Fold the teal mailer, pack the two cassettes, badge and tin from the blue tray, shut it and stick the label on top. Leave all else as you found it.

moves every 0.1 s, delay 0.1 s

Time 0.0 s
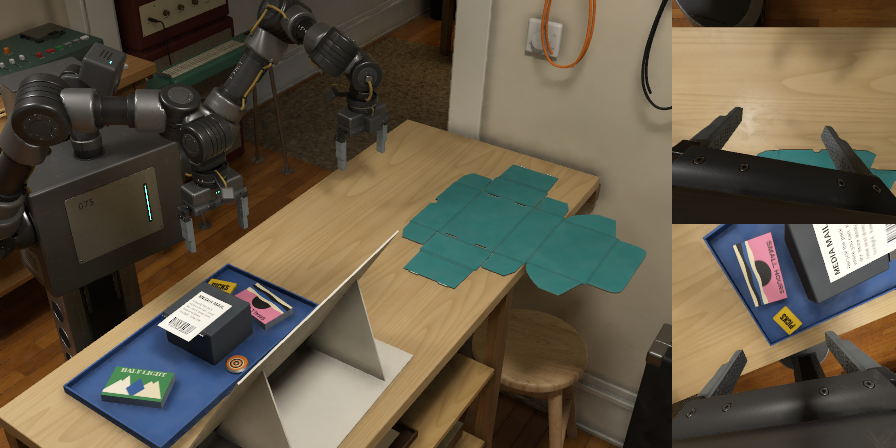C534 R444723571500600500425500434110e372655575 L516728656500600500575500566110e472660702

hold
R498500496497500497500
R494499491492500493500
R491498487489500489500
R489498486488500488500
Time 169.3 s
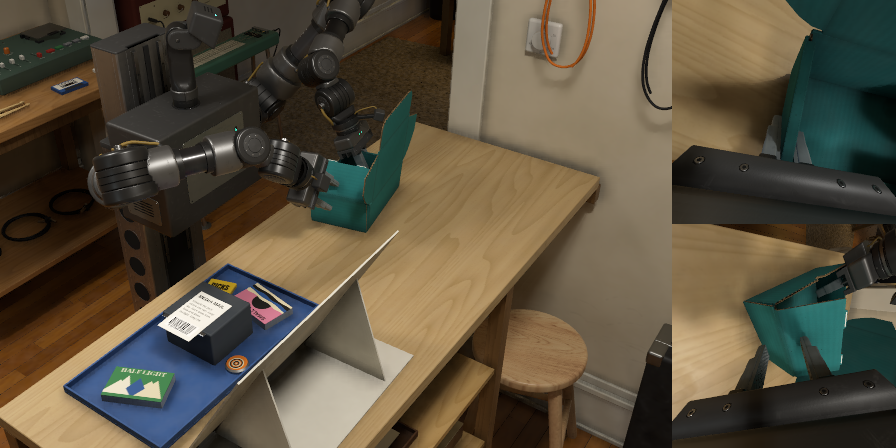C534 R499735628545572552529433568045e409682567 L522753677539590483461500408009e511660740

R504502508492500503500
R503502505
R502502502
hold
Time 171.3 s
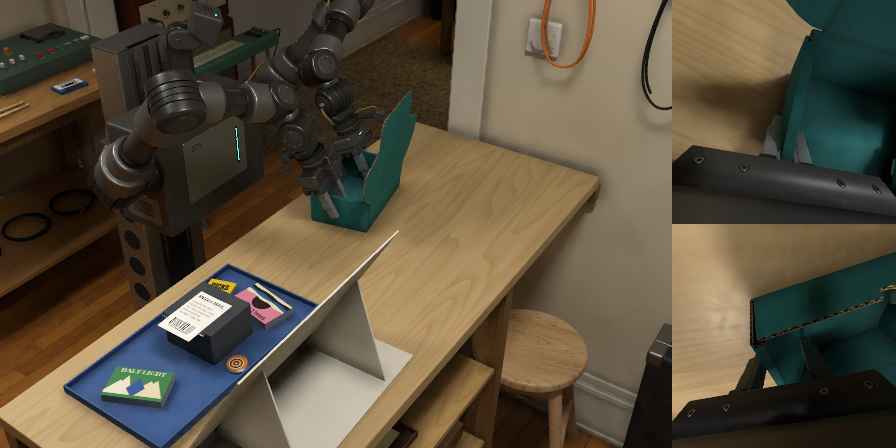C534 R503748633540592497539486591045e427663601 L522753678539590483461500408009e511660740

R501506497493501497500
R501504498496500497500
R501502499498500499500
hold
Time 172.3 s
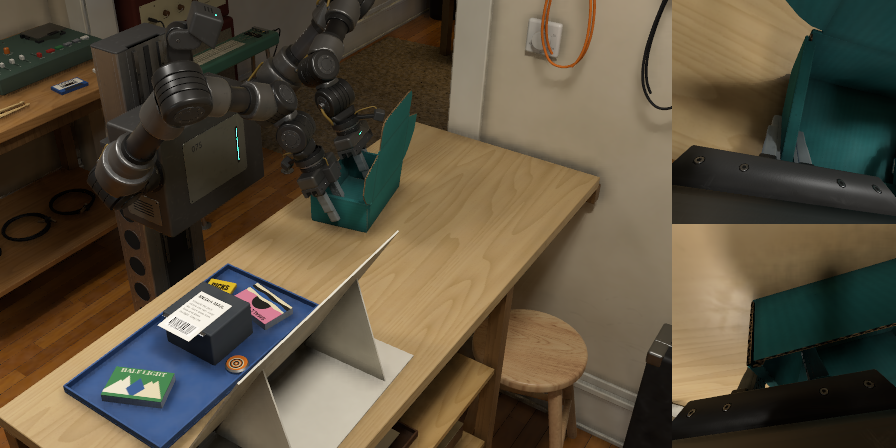C534 R503750632543590488539494592041e429662605 L522753678539590483461500408009e511660740

R500503497498500501500
hold
R500502499
hold
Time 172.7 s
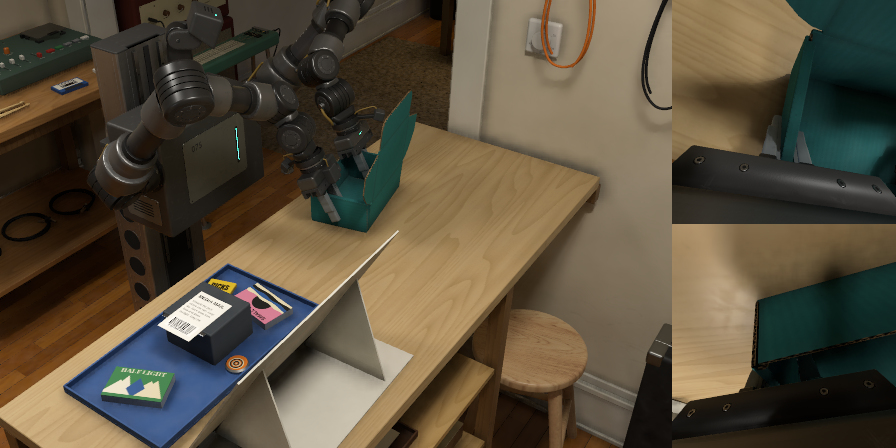C534 R503751631542590486539496592029e429662606 L522753678539590483461500408009e511660740

hold
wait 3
R500501498499500501493
R500502496498500501486
R500501496497500501500
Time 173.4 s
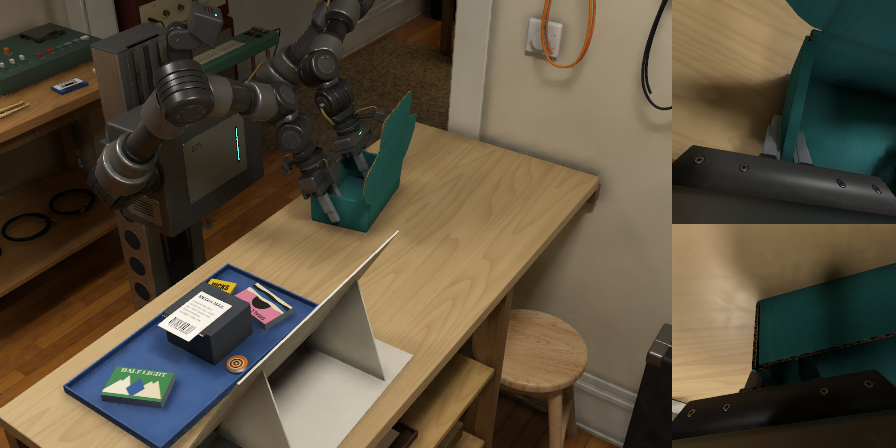C534 R503751630541590485540497592022e429662606 L522753678539590483461500408009e511660740

R499502497
R500503497498500501500
hold
R500503498498500501497
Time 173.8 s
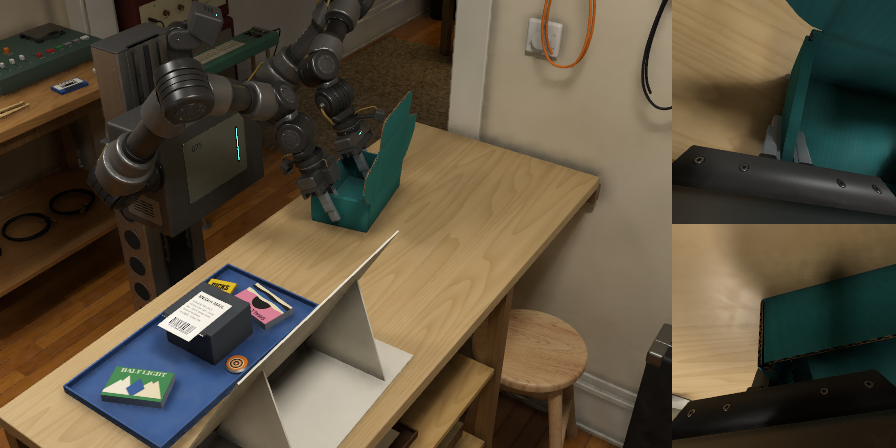C534 R502751630541590484539498592017e429662606 L522753678539590483461500408009e511660740

hold
hold
hold
R500502497499500501505
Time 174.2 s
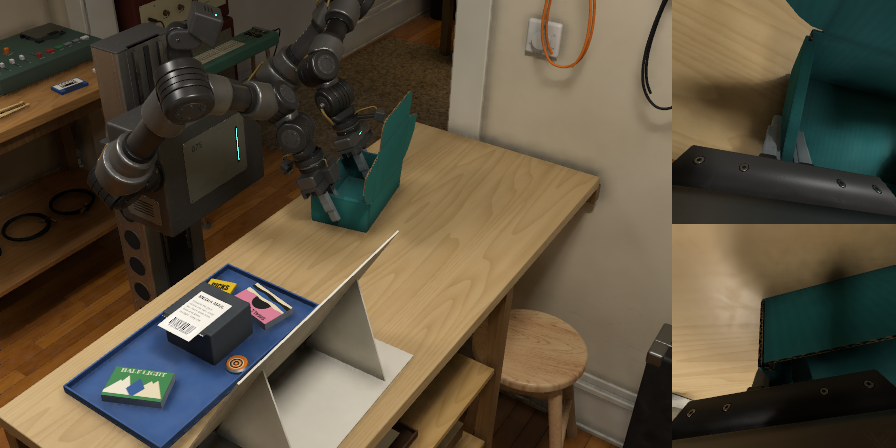C534 R502751630541590484539499592017e429662607 L522753678539590483461500408009e511660740

R499501496
R499501494499500501503
R499500495
R499501493
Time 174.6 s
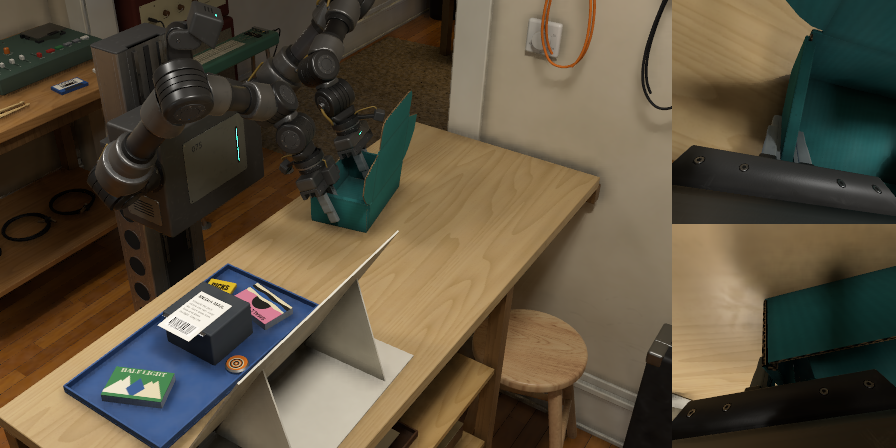C534 R502751629541590484539499592021e429662606 L522753677539590483461500408009e511660740

R499501492
hold
hold
R500501496
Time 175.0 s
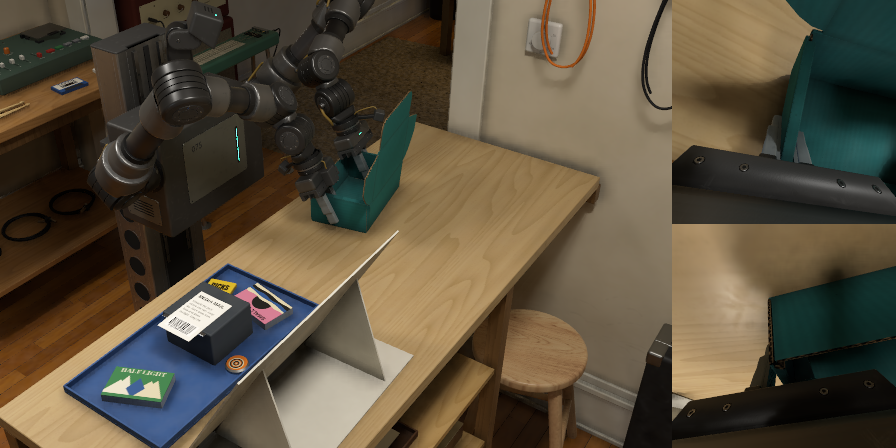C534 R501751628541590484539499592021e428662605 L522753677539590483461500408009e511660740

hold
hold
R500500496
hold
R500499496
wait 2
